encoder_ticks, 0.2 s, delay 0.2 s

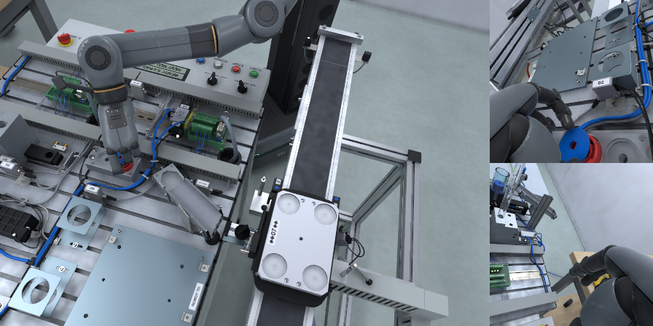R joints 95 45 -60 82 -110 87 -125, 606 3 1134, 0 0 -100, 100 0 0, 96, tips 17 -13 122, 29 106 124, 6 107 125, -18 107 121. L joints 50 33 -31 52 13 -92 93, 701 419 847, -1 0 -100, -17 -98 0, 19, tips 17 -22 108, 26 -71 109, 6 -44 65, -13 -42 58. Torso joints 613. Camera 710 878 1514, -31 -42 -85, -87 49 8
3133,2565,1360,2984,791,3043,631,96,17,-13,122,29,106,124,6,107,125,-18,107,121,2616,2421,1692,2638,2196,1002,3106,19,17,-22,108,26,-71,109,6,-44,65,-13,-42,58,613

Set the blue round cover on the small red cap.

3133,2565,1360,2984,791,3043,631,96,17,-13,122,29,106,124,6,107,125,-18,107,121,2613,2417,1690,2630,2194,1011,3110,4,18,-26,107,26,-67,108,6,-44,65,-13,-42,58,613
